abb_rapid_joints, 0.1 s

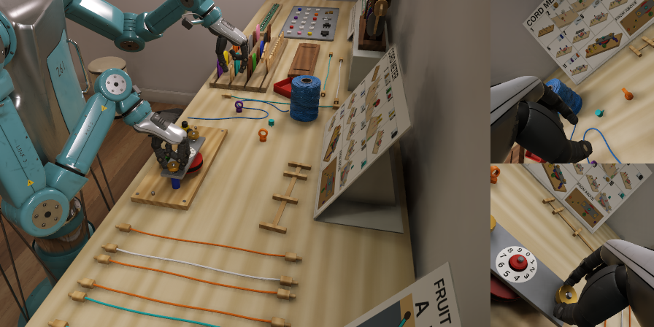R joints 7 9 -42 135 -28 -111 52, 345 -126 82, 0 0 -100, 92 -40 0, 13, tips 14 26 124, 18 64 126, 7 45 63. L joints 46 30 -30 109 36 -89 22, 536 180 175, 0 0 -100, -95 30 0, 17, tips 15 -25 124, 15 -69 126, 7 -44 74. Torso joints 325. Base. Camera 376 -909 643, 14 79 -59, 98 -18 -1
T_ROB_R: MoveAbsJ [6.9,9.4,-42.2,135.3,-28.2,-110.8,52.3], vmax, fine, tool0;
T_ROB_R: g_MoveTo 13.5;
T_ROB_R: Set_thumb [14.3,26.0,124.3];
T_ROB_R: Set_index [18.1,64.1,125.9];
T_ROB_R: Set_middle [6.7,44.9,62.7];
T_ROB_L: MoveAbsJ [45.6,29.7,-30.3,108.7,35.9,-89.1,21.6], vmax, fine, tool0;
T_ROB_L: g_MoveTo 16.8;
T_ROB_L: Set_thumb [15.2,-24.5,124.3];
T_ROB_L: Set_index [15.2,-68.9,125.8];
T_ROB_L: Set_middle [6.5,-43.8,73.9];
Set_torso [325.4];
Set_base [0.0,0.0,0.0];

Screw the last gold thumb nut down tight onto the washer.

T_ROB_R: MoveAbsJ [6.8,11.7,-41.9,136.8,-24.4,-108.7,50.0], vmax, fine, tool0;
T_ROB_R: g_MoveTo 14.7;
T_ROB_R: Set_thumb [14.6,25.6,124.1];
T_ROB_R: Set_index [18.1,65.6,125.9];
T_ROB_R: Set_middle [6.7,45.0,62.7];
T_ROB_L: MoveAbsJ [45.7,29.7,-30.3,108.7,35.9,-89.1,21.7], vmax, fine, tool0;
T_ROB_L: g_MoveTo 16.4;
T_ROB_L: Set_thumb [15.5,-25.1,124.3];
T_ROB_L: Set_index [15.1,-68.7,125.7];
T_ROB_L: Set_middle [6.5,-43.9,74.1];
Set_base [-0.2,0.0,0.0];
